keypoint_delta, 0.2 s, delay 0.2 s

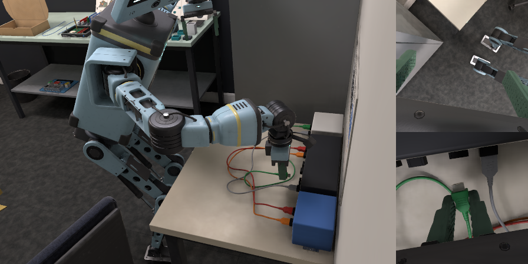R 176 759 843, 7 100 -2, -27 0 -96, 19. L -41 496 1394, 6 95 -32, -99 0 -17, 110. Base. Camera 819, -6 56 82, 99 11 0

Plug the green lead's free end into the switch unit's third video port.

R512507493496500481506500518 L500500500 B500500500
